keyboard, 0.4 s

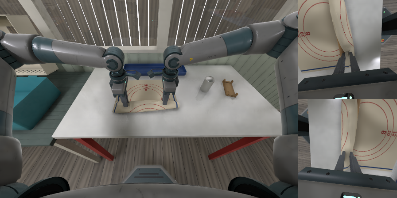R 91 441 369, 0 100 1, -1 -1 100, 18. L -130 439 351, 0 100 0, 2 0 -100, 18. Base. Head 0 49. Camera 1334, 0 75 66, 100 0 0

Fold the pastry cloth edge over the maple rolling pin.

R> x1 L> f2 w10
